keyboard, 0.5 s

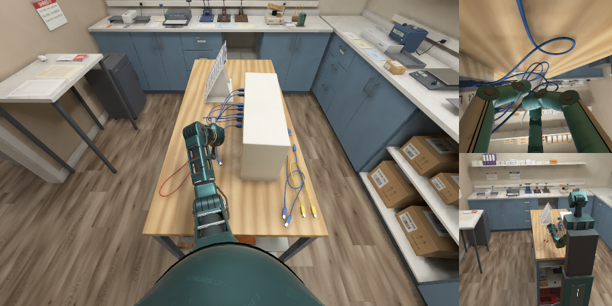R -75 581 629, -7 52 85, -86 -47 21, 20, tips 0 -16 153, -9 -5 134, -25 14 152. Base. Head 0 50. Camera 667, 0 77 64, 100 0 0

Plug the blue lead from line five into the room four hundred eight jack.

> a10 f7 s8 k12 q12 l11
